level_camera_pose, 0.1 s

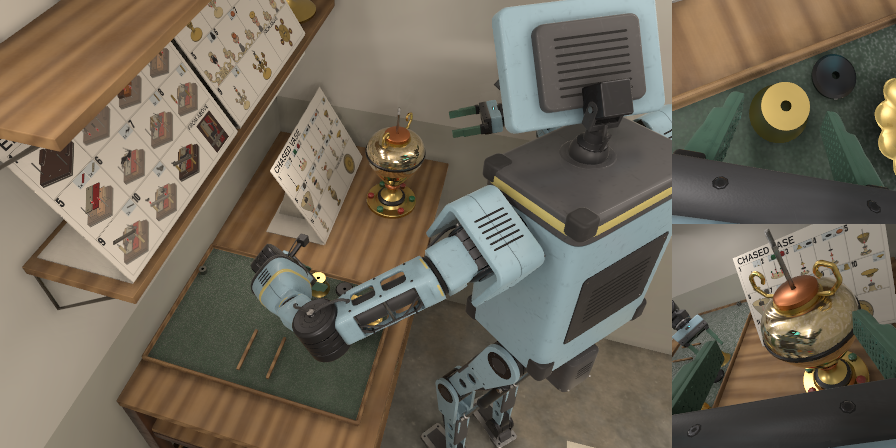R 323 949 1242, -97 25 4, 9 20 98, 110. L -72 1210 902, 48 80 36, 60 0 -80, 66. Base. Camera 1274, -1 74 67, 100 1 0
R581737561403525504509520598110 L482803476548580536560500420066 B500500500

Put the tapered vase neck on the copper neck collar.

L483804476
